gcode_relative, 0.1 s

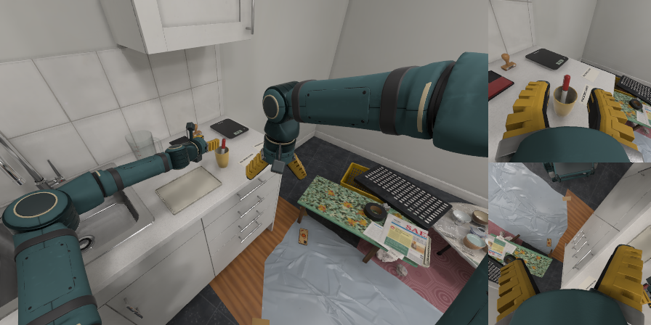R 459 -73 312, 0 0 -100, 0 100 0, 87. L 780 159 207, 90 -36 -26, -37 -93 0, 51. Camera 95 1 658, 77 1 -64, 1 -100 0

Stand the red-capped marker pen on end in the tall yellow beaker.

T2 G91 G1 X0.0 Y0.1 Z0.0 A0.0 B0.0 C0.0 S50.0
